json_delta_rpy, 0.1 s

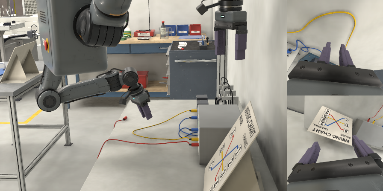R 389 -367 453, 0 0 -100, 0 100 0, 94. L 366 259 85, 37 5 -93, -15 99 0, 28. Base. Camera -265 -1352 643, 35 90 -26, 93 -37 -3

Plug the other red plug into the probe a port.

{"left": {"position": {"x": -2.3, "y": 15.3, "z": -0.9}, "rotation": {"roll": -0.2, "pitch": 0.1, "yaw": 2.1}}}
